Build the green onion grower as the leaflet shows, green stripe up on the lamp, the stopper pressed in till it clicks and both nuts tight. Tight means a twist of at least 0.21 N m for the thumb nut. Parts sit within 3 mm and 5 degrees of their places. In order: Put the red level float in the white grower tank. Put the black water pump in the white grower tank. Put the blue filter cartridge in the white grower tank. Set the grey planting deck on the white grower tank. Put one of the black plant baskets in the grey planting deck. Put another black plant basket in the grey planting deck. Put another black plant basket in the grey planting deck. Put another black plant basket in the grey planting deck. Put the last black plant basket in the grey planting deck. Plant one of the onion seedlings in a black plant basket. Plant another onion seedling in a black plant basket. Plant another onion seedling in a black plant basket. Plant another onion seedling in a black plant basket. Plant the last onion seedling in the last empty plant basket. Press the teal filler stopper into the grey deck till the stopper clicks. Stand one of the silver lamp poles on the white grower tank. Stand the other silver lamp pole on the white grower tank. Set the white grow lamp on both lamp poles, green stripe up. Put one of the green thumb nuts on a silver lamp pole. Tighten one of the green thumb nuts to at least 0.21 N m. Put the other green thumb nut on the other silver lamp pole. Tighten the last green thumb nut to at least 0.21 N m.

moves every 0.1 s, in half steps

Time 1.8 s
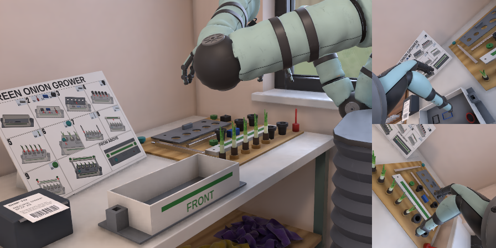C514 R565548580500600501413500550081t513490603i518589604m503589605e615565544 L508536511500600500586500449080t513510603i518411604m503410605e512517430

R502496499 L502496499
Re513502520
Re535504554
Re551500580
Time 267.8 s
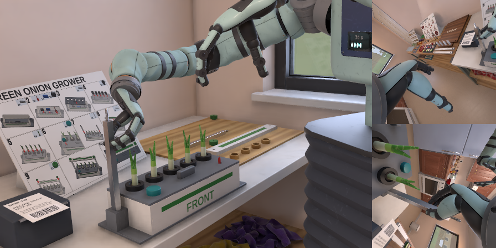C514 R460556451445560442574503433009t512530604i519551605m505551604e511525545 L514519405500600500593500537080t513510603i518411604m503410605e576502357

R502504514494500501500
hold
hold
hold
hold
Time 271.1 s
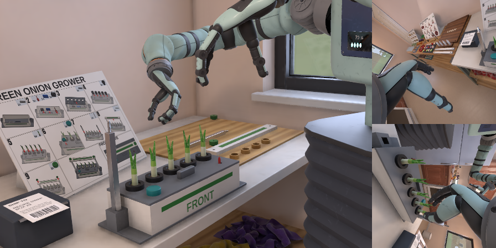C514 R480555499456576451575501434025t513520605i520558605m506558606e530512582 L514518405500600500593500537080t513510603i518411604m503410605e576502357

R537520593512498488500
R538520595510498489500
R538520595511500491500
R538520595511500491500
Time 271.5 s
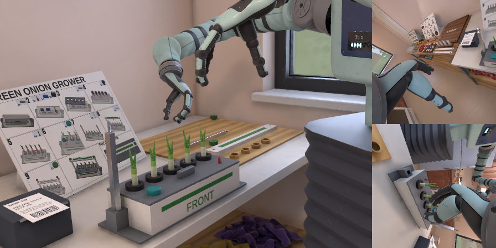C514 R488560520462582458575500434025t513520605i520558605m506558606e540503591 L514519405500600500593500537080t513510603i518411604m503410605e576502357

R536520596511498491500
R535522594511498491500
R534526592513500490500
R532526593513500490500
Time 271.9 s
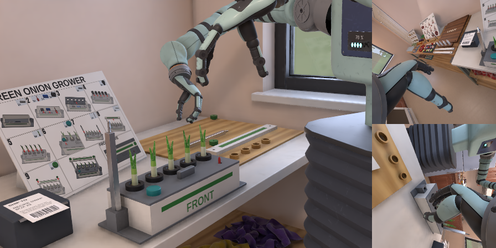C514 R496566541468588464575500434025t513520605i520558605m506558606e547493596 L514518405500600500593500537080t513510603i518411604m503410605e576502357

R533524595511498491500
R535524594511498491500
R535522594511500491500
R535522594511500491500
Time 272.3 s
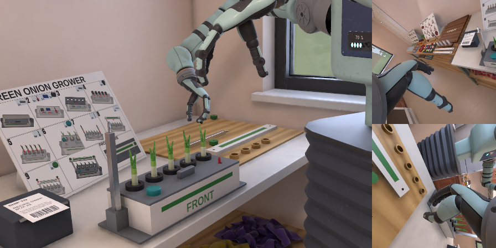C514 R503572562475592471576500435025t513520605i520558605m506558606e550487596 L514519405500600500593500537080t513510603i518411604m503410605e576502357

R534522597513498490500
R535522598513498490500
R537522598511500491500
R538522597511500491500
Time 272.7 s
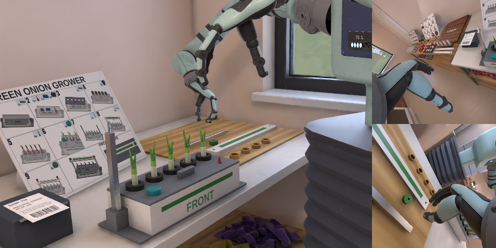C514 R511577583482596478576499435025t513520605i520558605m506558606e552487597 L514519405500600500593500537080t513510603i518411604m503410605e576502357

R539524594513500490500
R537528589513500490500
R533534579512498493500
R528534568510498493500
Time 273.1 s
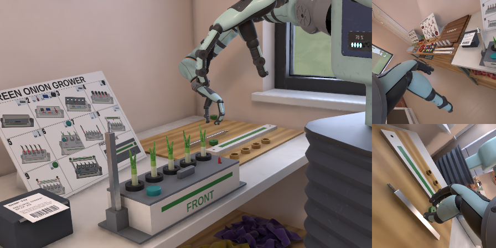C514 R518585602489598485577499436025t513520605i520558605m506558606e553494598 L514518405500600500593500537080t513510603i518411604m503410605e576502357

R519528544508500494500
R509522520
R505512507
hold
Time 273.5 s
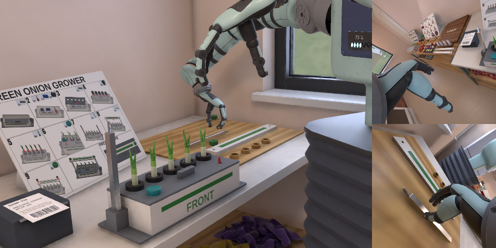C514 R520589607491599488576499436025t513520605i520558605m506558606e553500598 L513519405500600500593500537080t513510603i518411604m503410605e576502357

R504496498502500499500
hold
R503500501
R504518500503500501500
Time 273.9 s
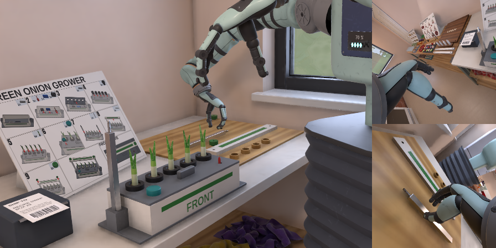C514 R520590607491599489576499436025t513520605i520558605m506558606e553500598 L514519405500600500593500537080t513510603i518411604m503410605e576502357

R507534497
R505532498
R504524498
R502512499
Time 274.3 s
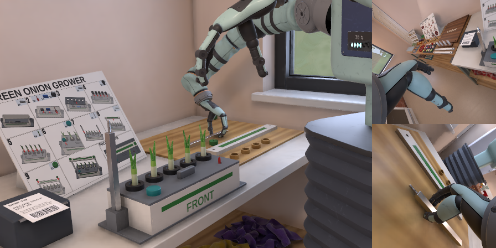C514 R521597606491599489576500436025t513520605i520558605m506558606e553507598 L514518405500600500593500537080t513510603i518411604m503410605e576502357

hold
Rt500505500i500495500m500494500
hold
Rt500505500i500495500m500494500
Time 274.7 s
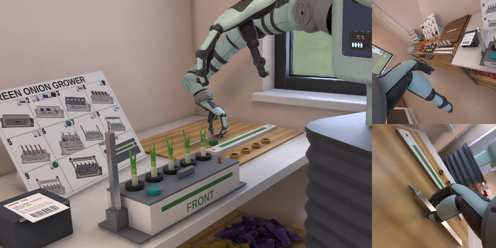C514 R521597606491599489576500436018t513524605i520557606m506553606e553507598 L514519405500600500593500537080t513510603i518411604m503410605e576502357

Rt500505500i500493500m500494500
Rt500505500m500494500
Rt500505500i500492500m500494500
Rt500500499i500491499m500499499
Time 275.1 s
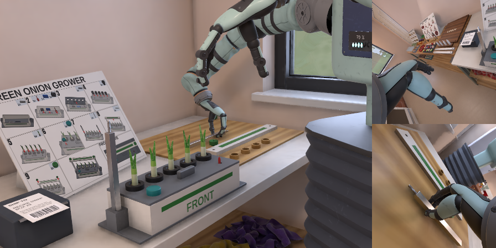C514 R521596606491599489576500435012t513526605i520553607m506550607e553507598 L514519405500600500593500537080t513510603i518411604m503410605e576502357

Ri500491499
R502498499t500500499i500491498
R502490499t500506499i499496499m499496499
R501476497t501512497i499497498m499494498
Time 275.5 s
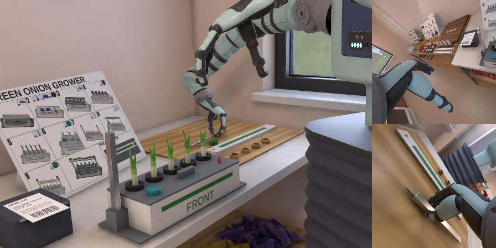C514 R520595606491599489576500436011t512525605i521547606m505549606e553506598 L513519405500600500593500537080t513510603i518411604m503410605e576502357

R499458492t501516496i498496498m499493498
R499446487t502515496
R497442484i498494498m500493497
R496454486t502513496
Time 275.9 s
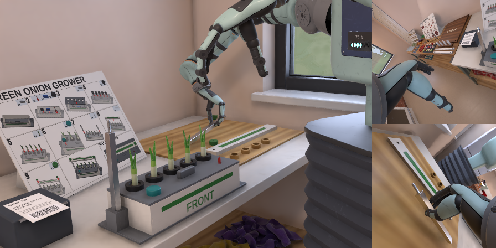C514 R519585604491599490576501436009t513527605i520549606m505549606e553496598 L514518405500600500593500537080t513510603i518411604m503410605e576502357

R499478494
hold
hold
R502496499
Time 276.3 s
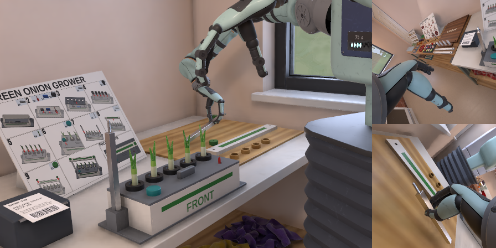C514 R519584604491599489576500436009t513527605i520549606m506549606e553494598 L513518405500600500593500537080t513510603i518411604m503410605e576502357

R502482499502502499500t501517494i499491497m499490495
R501460497503506497500t501519493m499489494
R501436497507510490500i498490496
R500418496512516484500t502519493
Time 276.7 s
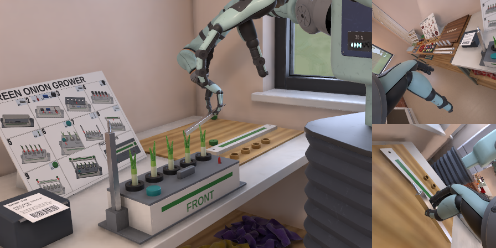C514 R519574604496600494572499431009t513527605i520548606m506548606e552487597 L514518405500600500593500537080t513510603i518411604m503410605e576502357

R498410496514522478500
R498410495514524476500i498491497
R500418489514524476500
R499428483511524475500
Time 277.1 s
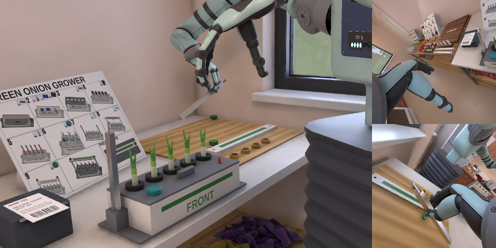C514 R518556602513599505558496419009t513527605i520548606m506548606e550474593 L514519405500600500593500537080t513510603i518411604m503410605e576502357

R498440475510524474500
R498454466508524474500
R498466457508524474500
R499474452506522473500
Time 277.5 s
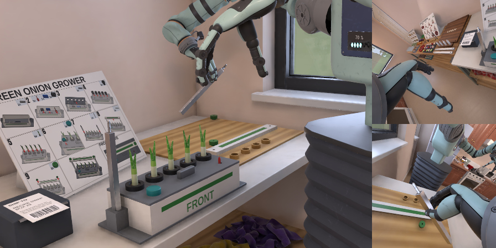C514 R517546594534594507541492409009t513527605i520548606m506548606e550473592 L514518405500600500593500537080t513510603i518411604m503410605e576502357

R499482448503522472500
R495490445503524472500
R496496443503524472500
R496498443501524473500
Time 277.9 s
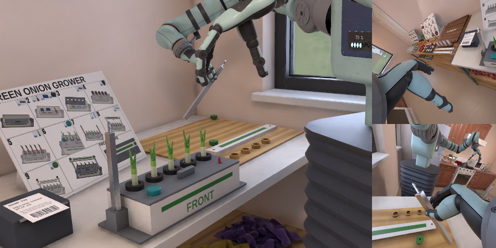C514 R516545582554584502522488403009t513527605i520548606m506548606e549481594 L514519405500600500593500537080t513510603i518411604m503410605e576502357

R496498441499524474500
R496498441499524474500
R496498441497524473500
R496498443495524474500
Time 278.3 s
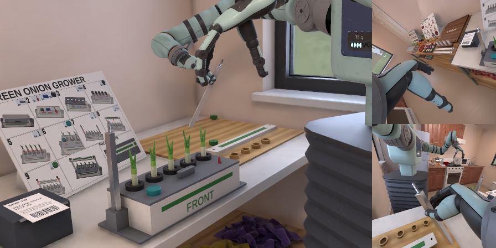C514 R515544568570571490502484401009t513527605i520548606m506548606e548490596 L514519405500600500593500537080t513510603i518411604m503410605e576502357

R497500444493526475500e502544504
R496500443493526475500
R497500444490524474500
R497500444489524474500
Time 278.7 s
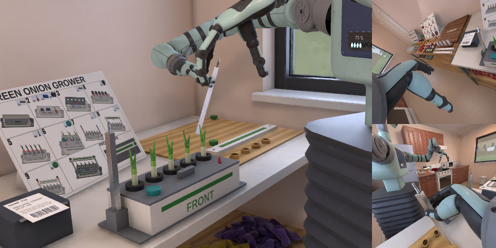C514 R513544555580554473480481404009t513527605i520548606m506548606e548499596 L514518405500600500593500537080t513510603i518411604m503410605e576502357

R497500444489526476500
R497498444488526477500
R499498444486526478500
R500500445484526479500
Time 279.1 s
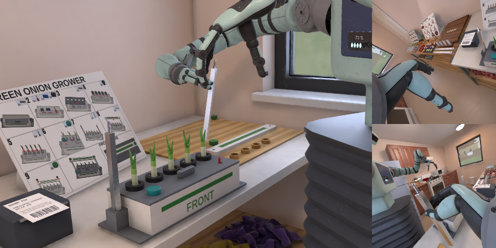C514 R512544542581536454459478412009t513527605i520548606m506548605e549506596 L514519405500600500593500537080t513510603i518411604m503410605e576502357

R501504447484526479500
R499506448484526479500
R499510452483524481500
R502514460484522483500
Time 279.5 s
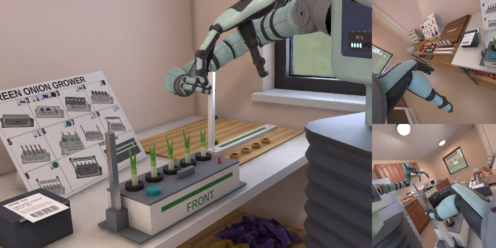C514 R511546531576516437441475423009t513527605i520548606m506548605e552514596 L514519405500600500593500537080t513510603i518411604m503410605e576502357

R503518472485518487500
R502518486490512493500
R504512494497508497500t501519494i499492497m499489494
R503504497499504498500
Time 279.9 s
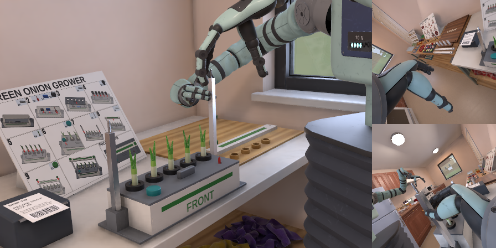C514 R511549528571508430434474430009t513527605i520548606m506548605e555520595 L514518405500600500593500537080t513510603i518411604m503410605e576502357

hold
hold
hold
hold
R503504492497500497500
